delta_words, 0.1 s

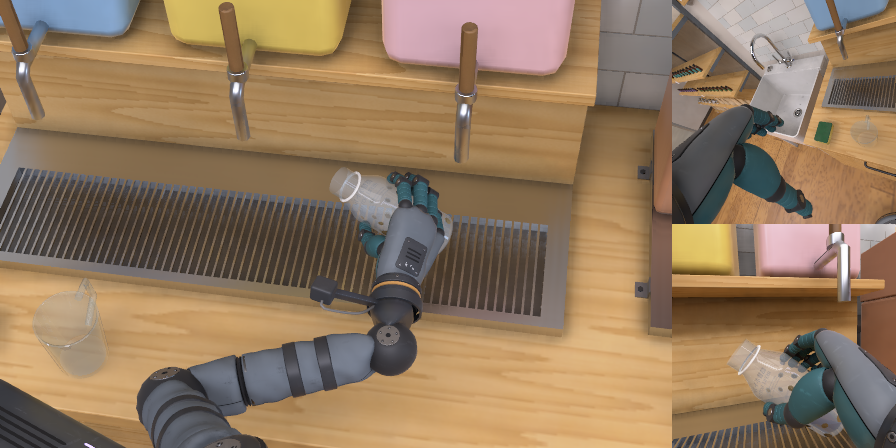R -3 1124 859, -27 47 84, 58 -62 53, 58, tips 16 12 125, 21 84 126, 4 84 125, -12 84 122, -27 87 109. L -448 795 566, 0 100 0, 57 0 -82, 96, tips 15 12 123, 21 -106 124, 4 -106 125, -13 -107 122, -28 -104 102. Camera 1257, -4 80 59, 100 5 0

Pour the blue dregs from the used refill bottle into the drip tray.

R right 2 down 6 tipnear 1 tipright 9 close 15t500517498i500491499m500495500r500498500l500500500 L right 0 tipaway 0
